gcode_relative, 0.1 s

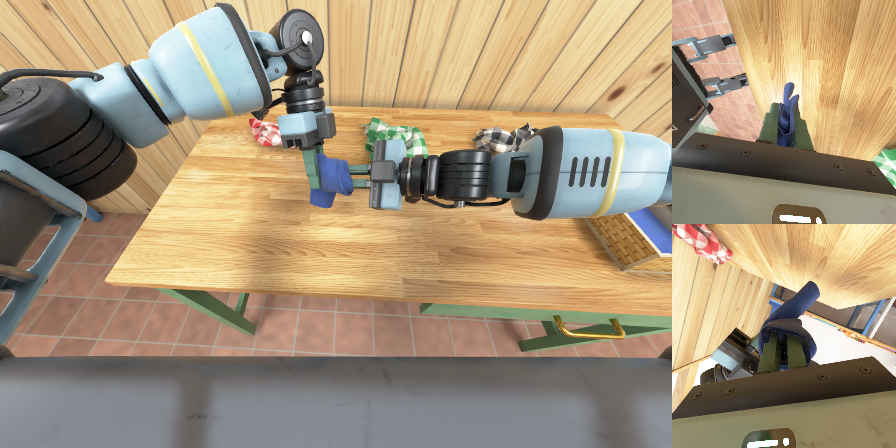R 518 0 949, 29 91 -28, -81 8 -58, 10. L 525 35 935, -43 -13 -89, 86 -38 -36, 15. Base. Head 0 55. Camera 204 0 1243, 57 0 -82, 0 -100 0

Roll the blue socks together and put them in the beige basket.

T2 G91 G1 X0.0 Y0.0 Z0.0 A0.0 B0.0 C0.0 S9.8
